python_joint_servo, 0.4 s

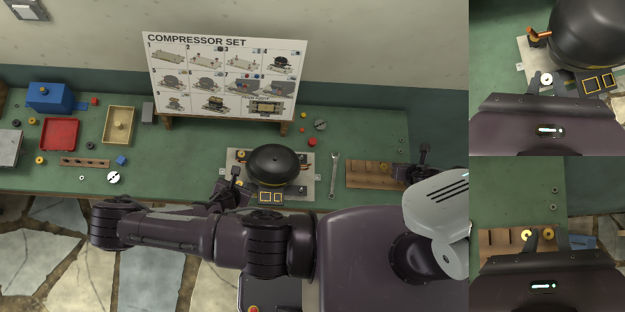R joints 62 55 -125 102 -2 -41 -70, 419 -252 42, 50 0 -87, 0 -100 1, 34. L joints 25 78 -98 115 18 -24 -116, 321 276 77, 54 -20 -82, -34 -94 0, 24. Torso joints 941. Base. Camera -15 275 1339, 32 2 -95, 5 -100 0
right.servo_j([1.076, 0.965, -2.180, 1.777, -0.036, -0.716, -1.221])
right.gripper.move(0.034)
left.servo_j([0.433, 1.368, -1.705, 2.011, 0.309, -0.423, -2.019])
left.gripper.move(0.024)
torso.move(0.941)
base.move(0.000, 0.000, 0.000)

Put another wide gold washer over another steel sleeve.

right.servo_j([1.072, 0.963, -2.182, 1.771, -0.029, -0.712, -1.224])
left.servo_j([0.433, 1.359, -1.703, 2.007, 0.308, -0.429, -2.019])
left.gripper.move(0.022)
